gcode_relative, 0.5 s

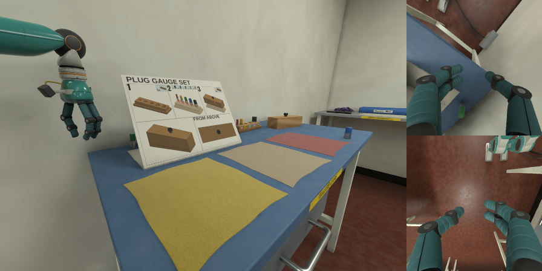R 314 -320 1005, 1 1 -100, 0 100 1, 36, tips 0 -27 146, 12 26 147, -12 26 147. L 235 643 956, -3 1 -100, -50 87 2, 40, tips 0 29 146, 12 -29 147, -12 -29 146. Base. Head 46 14. Camera 172 67 1063, 68 69 -25, 72 -70 0

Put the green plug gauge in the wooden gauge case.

T1 G91 G1 X0.0 Y0.0 Z0.0 A0.0 B0.0 C0.0 S36.5
T2 G91 G1 X42.0 Y35.6 Z-2.8 A0.2 B0.2 C13.6 S40.5
